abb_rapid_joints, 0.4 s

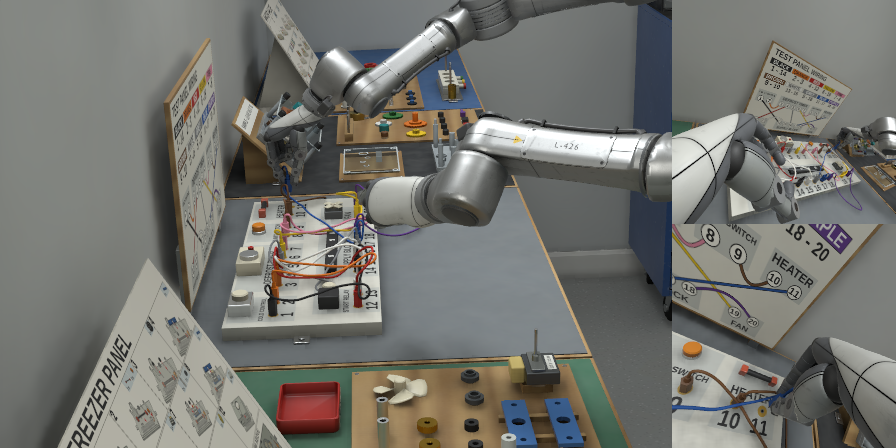R joints 66 45 -80 74 44 -55 76, 822 -274 82, 0 -1 -100, 97 -26 0, 0, tips 17 40 135, 17 62 136, 7 49 68, -11 46 60. L joints 30 71 -36 107 118 -29 24, 622 251 200, -12 -87 -48, -99 14 0, 12, tips 16 -30 122, 18 -71 124, 7 -47 80, -11 -43 71. Torso joints 802. Base. Camera 664 1783 734, 3 -94 -34, -100 -2 -5
T_ROB_R: MoveAbsJ [66.1,44.9,-80.5,73.9,44.0,-55.3,76.1], vmax, fine, tool0;
T_ROB_R: g_MoveTo 0.0;
T_ROB_R: Set_thumb [16.7,40.2,135.4];
T_ROB_R: Set_index [17.2,61.5,135.5];
T_ROB_R: Set_middle [6.7,48.9,67.7];
T_ROB_R: Set_ring [-11.0,46.4,60.1];
T_ROB_L: MoveAbsJ [30.4,71.3,-35.9,107.4,117.7,-29.2,24.3], vmax, fine, tool0;
T_ROB_L: g_MoveTo 12.5;
T_ROB_L: Set_thumb [16.4,-30.4,122.1];
T_ROB_L: Set_index [17.7,-71.2,123.9];
T_ROB_L: Set_middle [6.8,-46.9,80.0];
T_ROB_L: Set_ring [-10.9,-43.1,70.9];
Set_torso [802.0];
Set_base [0.0,0.0,0.0];

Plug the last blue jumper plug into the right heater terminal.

T_ROB_R: MoveAbsJ [65.6,44.8,-80.4,73.8,43.9,-54.8,76.2], vmax, fine, tool0;
T_ROB_R: Set_thumb [22.7,81.9,114.5];
T_ROB_R: Set_index [24.9,25.4,115.7];
T_ROB_R: Set_middle [6.7,48.9,67.5];
T_ROB_R: Set_ring [-10.9,46.4,60.0];
T_ROB_L: g_MoveTo 12.7;
T_ROB_L: Set_thumb [16.2,-30.5,122.1];
T_ROB_L: Set_index [17.7,-71.0,123.6];
T_ROB_L: Set_middle [6.6,-47.4,79.5];
T_ROB_L: Set_ring [-10.9,-43.7,70.3];
